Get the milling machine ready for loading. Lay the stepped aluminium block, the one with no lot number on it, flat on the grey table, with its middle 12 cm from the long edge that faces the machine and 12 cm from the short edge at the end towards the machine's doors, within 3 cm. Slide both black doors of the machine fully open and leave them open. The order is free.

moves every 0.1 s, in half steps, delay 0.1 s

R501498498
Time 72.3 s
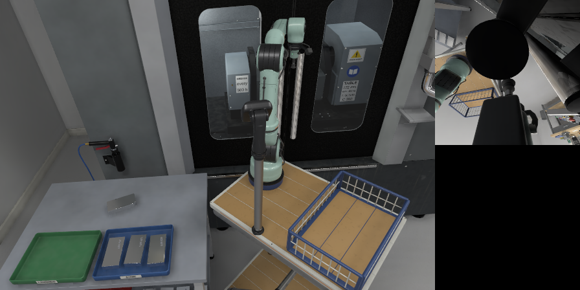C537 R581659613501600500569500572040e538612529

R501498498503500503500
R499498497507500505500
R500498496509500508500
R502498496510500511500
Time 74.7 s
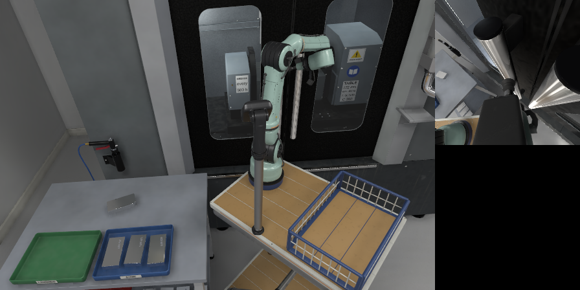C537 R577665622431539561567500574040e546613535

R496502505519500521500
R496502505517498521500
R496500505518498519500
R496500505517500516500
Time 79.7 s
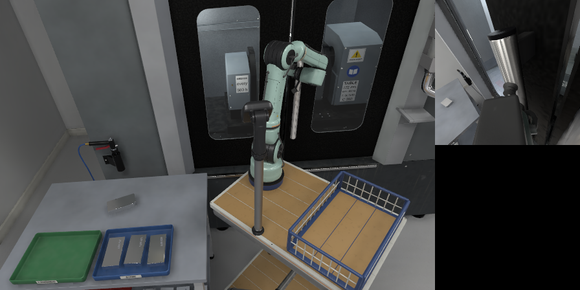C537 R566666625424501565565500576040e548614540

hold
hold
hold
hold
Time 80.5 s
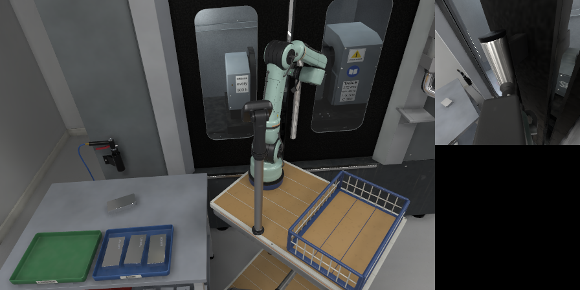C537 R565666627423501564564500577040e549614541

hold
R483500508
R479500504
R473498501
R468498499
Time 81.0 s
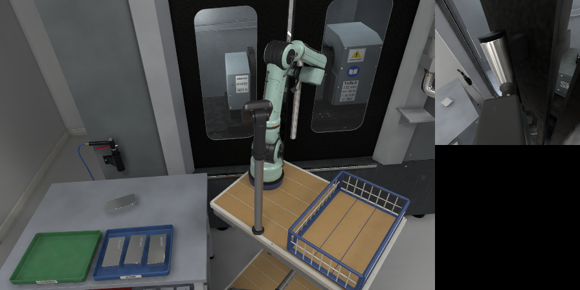C537 R565666627423501564564500577040e548614540

R462498501
R458498501
R451498502
R446498505
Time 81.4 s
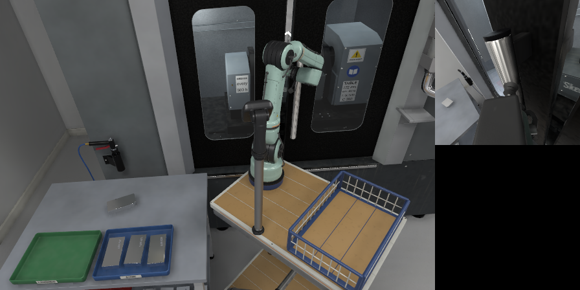C537 R560666626423501564564500577040e546613537

R442498503
R440498502
R439498504
R439498504
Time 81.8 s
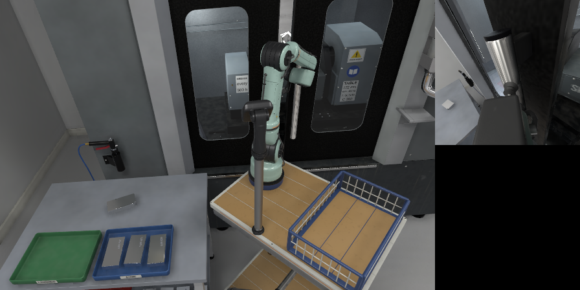C537 R550666625423501564564500577040e542613532

R439498504
R440498502
R438498501
R437498503
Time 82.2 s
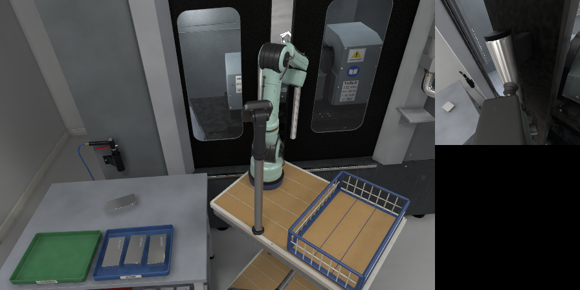C537 R542666625423501564564500577040e540612529

R437498503
R439500504
R440500507
R440498507
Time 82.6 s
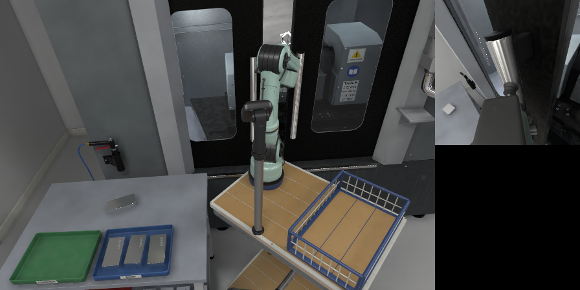C537 R530666625423501564564500577040e538612524

R440498507
R438498506
R438498506
R438498506
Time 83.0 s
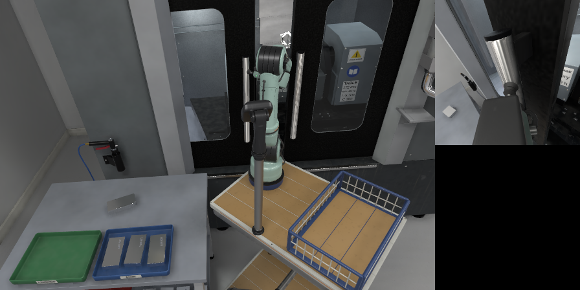C537 R520666625423501564564500577040e537612521

R438498506
R440498507
R445498506
R449498506
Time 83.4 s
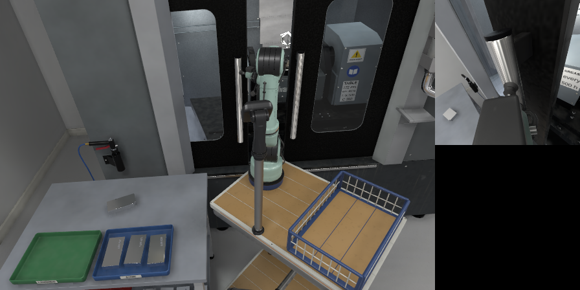C537 R510666625423501564564500577040e536612519

R456498507
R460498506
R464498506
R469498506
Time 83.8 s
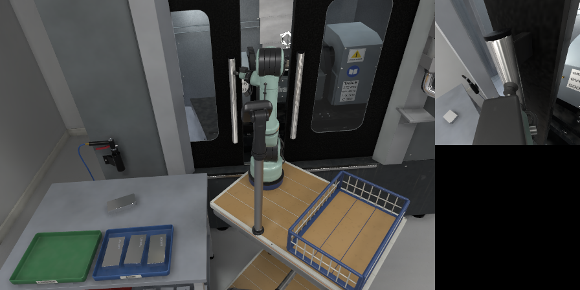C537 R503666625423501564564500577040e535612518

R477498507
hold
hold
hold
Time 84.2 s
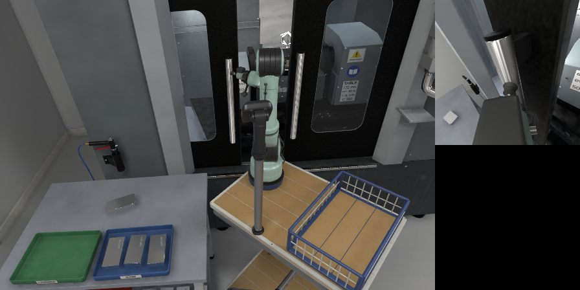C537 R501666625423501564564500577040e535612518

R485498504
R478500506500498500500
R470500504500496500500
R463500505
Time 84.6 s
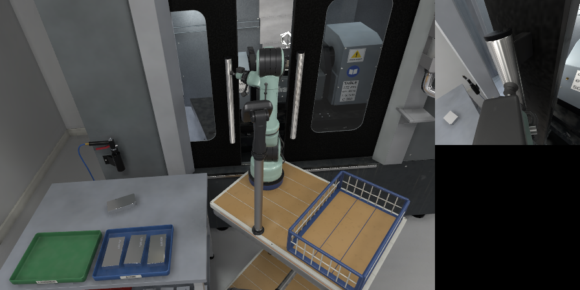C537 R499666624423501563563500577040e535612518

R452500505500496500500
R446500505500494500500
R439500504
R439500504500494500500
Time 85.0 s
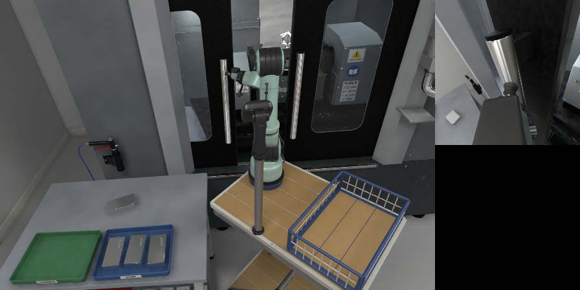C537 R492666624421501561561500579040e535612519

R439498504
R441498505502496501500
R441498505502494501500
R439498504500494500500
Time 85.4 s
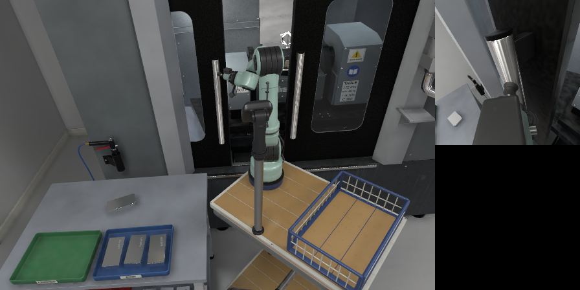C537 R481666624419500559559500581040e535612521

R438498506500494500500
R438498506500494500500
R443498506500496500500
R447498505500496500500
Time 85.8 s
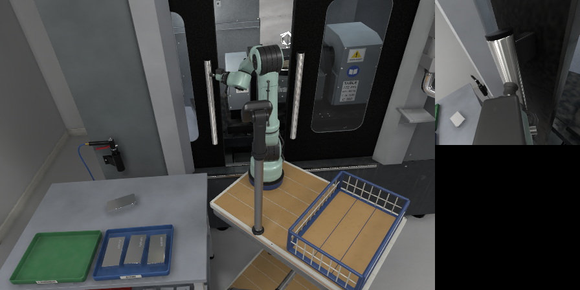C537 R470666624417501556556500583040e534612524

R454500506500496500500
R458500506500496500500
R464500506
R471500507
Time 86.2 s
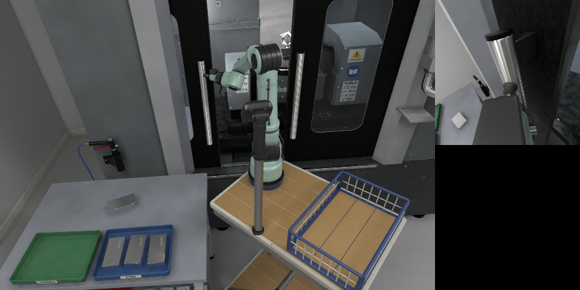C537 R463666624416501554554500584040e534612527

R480500506
hold
hold
hold
R486500503
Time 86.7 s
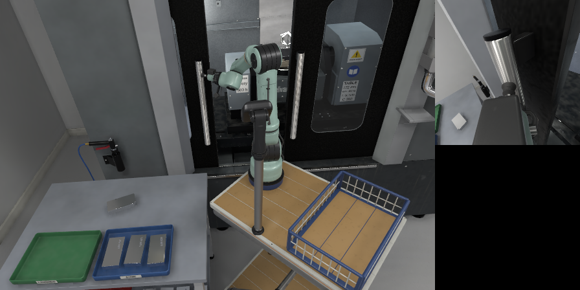C537 R462666624416501554554500584040e533612528

R477500503
R472500503
R471500507
R473500508
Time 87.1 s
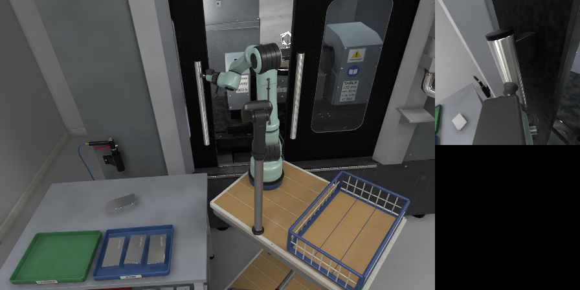C537 R459666624416501554554500584040e533612529

R474498508
hold
hold
hold
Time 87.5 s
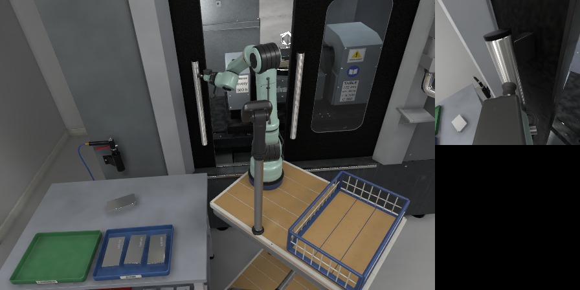C537 R457666624416501554554500584040e533612530

hold
R486500503
R479500504
R472500503
R471500507
R471500507
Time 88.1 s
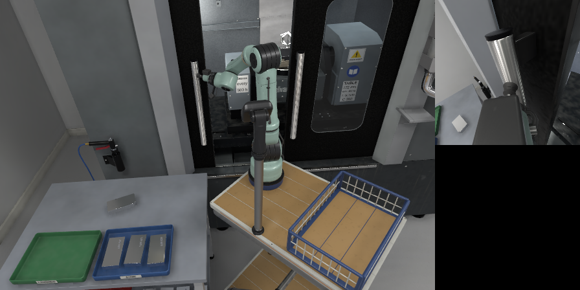C537 R455666624416501554554500584040e533612530

R474498508
R482498507
hold
hold
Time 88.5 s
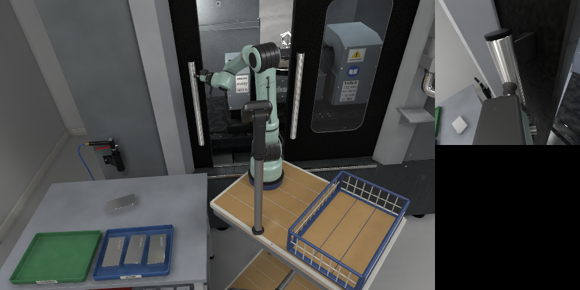C537 R452666624416501554554500584040e532613532

hold
R485498504
R477498503
R472498503
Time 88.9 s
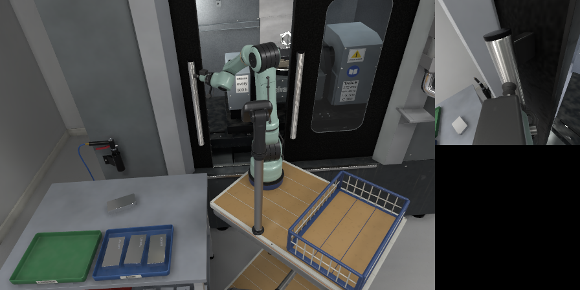C537 R451666624416501554554500584040e532613532

R472498505
R474498508
R476498509
R482498507
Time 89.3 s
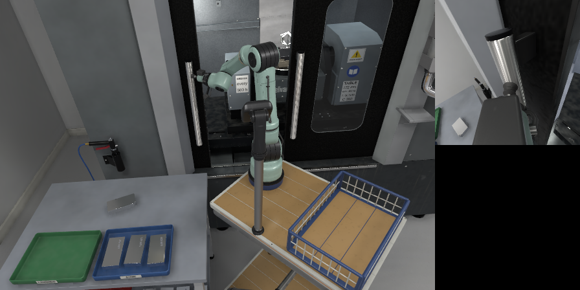C537 R448666624416501554554500584040e531613534

hold
R489498504
hold
R489498504
R485498504
R476498505
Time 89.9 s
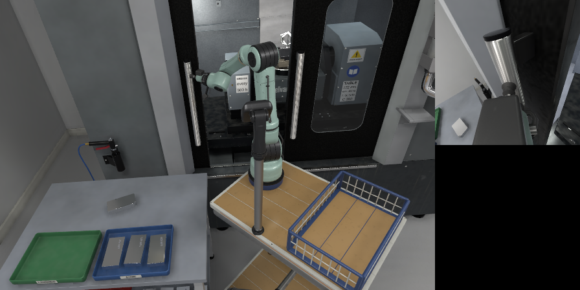C537 R447666624416501554554500584040e531613534

R472498505
R471498507
R473500508
R475500507
